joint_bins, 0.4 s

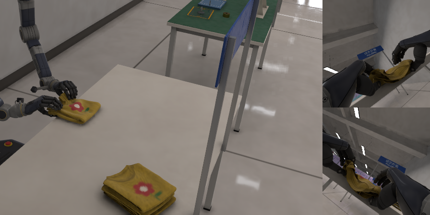R joints -65 -8 49 53 -8 57 12, 483 -90 19, 84 39 -39, 35 17 92, 40, tips 15 19 124, 21 73 125, 4 74 125, -13 73 121, -28 75 110. L joints -84 -8 49 53 13 56 -4, 468 24 17, 83 -40 -39, -35 17 -92, 4, tips 16 -41 123, 21 -61 125, 4 -60 125, -13 -56 122, -28 -56 109. Torso joints 655. Base. Camera 1479 -1483 1051, -29 82 -50, 91 39 11

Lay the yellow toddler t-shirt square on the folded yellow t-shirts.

129 127 126 128 130 129 127 96 128 132 128 128 125 128 127 125 128 128 125 128 128 125 128 128 128 128 128 128 128 128 0 128 128 128 128 128 128 128 128 128 128 128 128 128 128 128 128 128 128 128
